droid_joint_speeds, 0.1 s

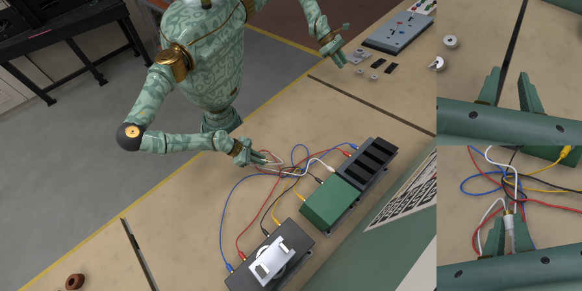R joints 95 74 -124 125 16 -29 -99, 477 -263 883, 67 38 -63, 49 -87 0, 14. L joints 108 76 -121 119 43 -43 -101, 546 352 951, 76 -10 -64, -13 -99 0, 28. Torso joints 306. Base. Camera 666 -606 1596, -45 35 -82, 78 60 -17

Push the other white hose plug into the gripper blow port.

[0.29, 0.32, -0.23, -0.26, -0.04, 0.19, 0.12, 1.00, 0.03, 0.01, 0.00, 0.01, 0.05, -0.01, -0.03, 0.75, -0.010, 0.000, 0.000, 0.00]
